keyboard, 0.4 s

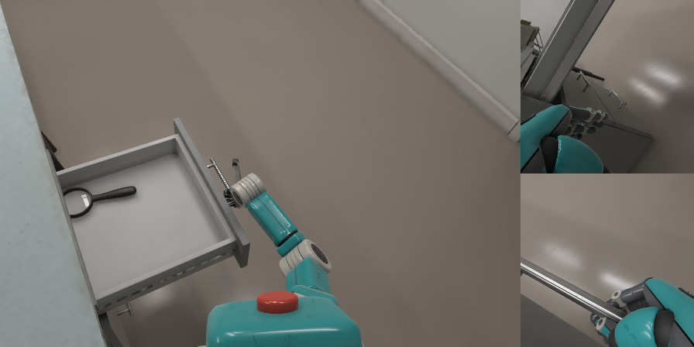R -13 889 611, -74 60 30, 67 64 37, 0, tips 10 32 79, 14 32 81, 3 29 80, -8 29 81, -17 29 72. L -73 917 144, 0 100 0, 46 0 -89, 63, tips 10 8 81, 14 -69 82, 3 -70 83, -8 -70 80, -19 -69 68. Camera 906, 7 79 61, 100 -8 0

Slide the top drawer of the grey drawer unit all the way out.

R> d59 w31 i1 l2
